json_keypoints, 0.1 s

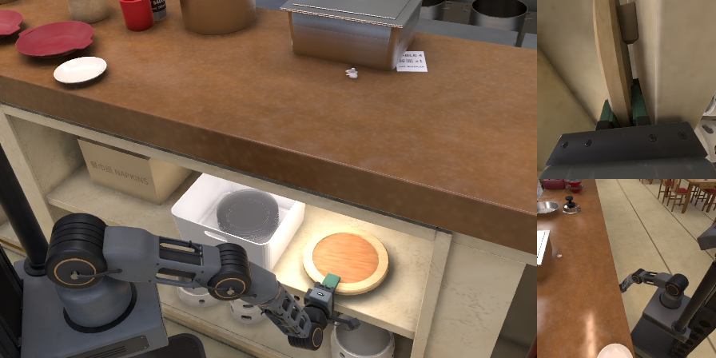R 640 64 502, 70 71 0, 0 0 -100, 17. Camera 243 -810 1705, 20 73 -65, 95 -31 -6
{"arm": {"points": [555.1, -21.4, 501.3, 639.6, 63.7, 520.0, 639.6, 63.8, 483.1]}}

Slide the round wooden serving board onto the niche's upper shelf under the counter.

{"arm": {"points": [555.1, -21.5, 503.2, 639.6, 63.7, 529.4, 639.7, 63.7, 477.5]}}
